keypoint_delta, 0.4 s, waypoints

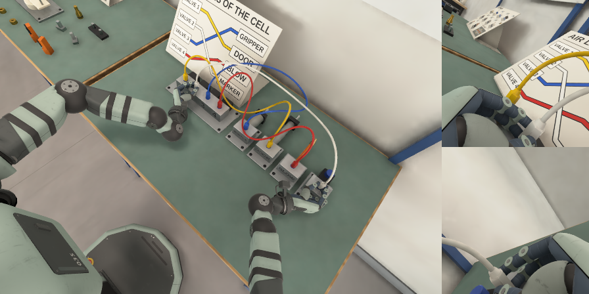R 347 671 215, 68 10 73, 72 8 -68, 8, tips 13 28 104, 22 49 107, 2 50 103, -8 37 46. L -50 675 582, 73 10 68, 68 -5 -73, 7, tips 14 -31 103, 22 -50 106, 6 -50 105, -9 -36 47. Base. Camera 738, 6 89 45, 100 -7 0

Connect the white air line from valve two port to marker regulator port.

R497515503504504496493503507t504534481i494478490m502485493r500500500 L503509500497507503506506494t503469482i494520491m498519489r500500500
